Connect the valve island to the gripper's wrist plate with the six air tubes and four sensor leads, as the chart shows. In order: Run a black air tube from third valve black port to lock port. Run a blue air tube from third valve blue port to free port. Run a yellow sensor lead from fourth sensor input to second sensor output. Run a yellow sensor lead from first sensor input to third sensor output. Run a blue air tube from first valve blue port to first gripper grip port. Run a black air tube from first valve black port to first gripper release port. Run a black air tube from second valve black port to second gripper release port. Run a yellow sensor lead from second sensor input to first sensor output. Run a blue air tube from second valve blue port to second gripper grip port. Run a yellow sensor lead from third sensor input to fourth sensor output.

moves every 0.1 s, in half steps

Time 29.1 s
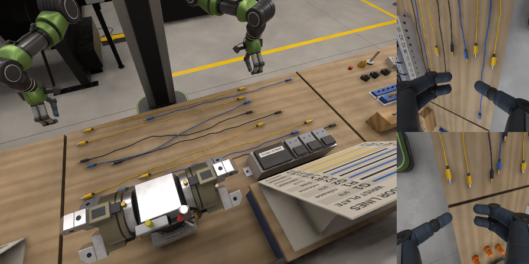C557 R357646364511595471527469409031t500475630i512524631m488524631e369582448 L561640425516590460480542588033t500526630i512476631m488476631e499586495

R389492616490500505500t500505499i500494499m500494499 L516510641507500500500t500495500i500505500m500505500
R401484627490500508500t500505498 L507506640507500500500t500499500i500501500m500501500
R413478627492500509500t500502500 L499502635509500501500t500495498i500504499m500504499
R435478612495500508500t500505498i500497499m500497499 L492500612t500497500i500503500m500503500
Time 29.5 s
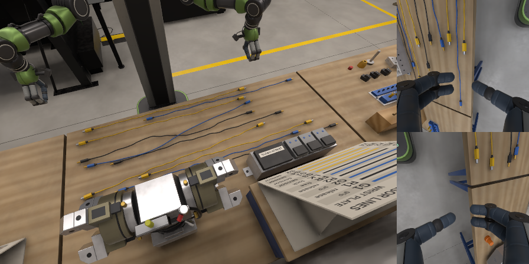C557 R339643386507593465529464411023t500480629i512520630m488520630e368589469 L562641449515592464480539590026t500522629i512479630m488479630e491590507

R454480587496500507500t500500501i500500501m500500501 L491500584506498502500t500494497i500504498m500504498
R472486558i500500501m500500501 L493500555t500499501i500501501m500501501
R483492537t500498501 L495500533
R491496521 L498500518t500502502i500499501m500499501
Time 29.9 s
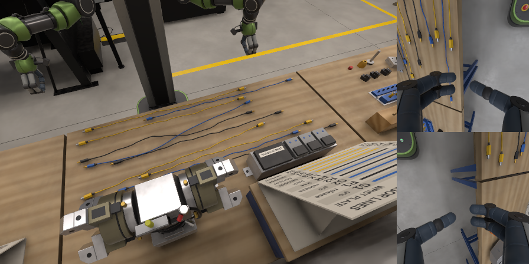C557 R334641396505593464530464412022t500480630i512519631m488519631e370591479 L560641459515593466479537591022t500520629i512481631m488481631e486591512

hold
hold
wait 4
L498498503
hold
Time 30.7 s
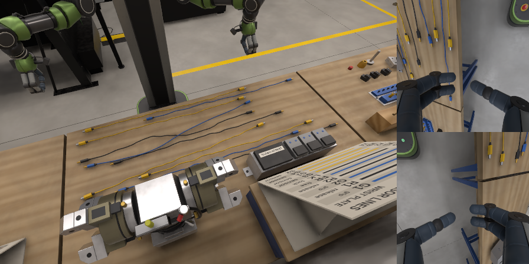C557 R334640397505593464530464412023t500479629i512519631m488519631e371591480 L560641459515593466479536591023t500521630i512480631m488480631e486591512

hold
hold
hold
B504502501
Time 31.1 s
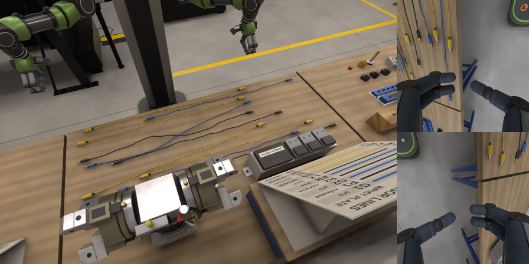C557 R334640397505593464530464412023t500479629i512519631m488519631e371591480 L560641460515593466479537591023t500521630i512480631m488480631e486591512

B512505502
B521508502
L505504496502500501500 B528511503
B535515505
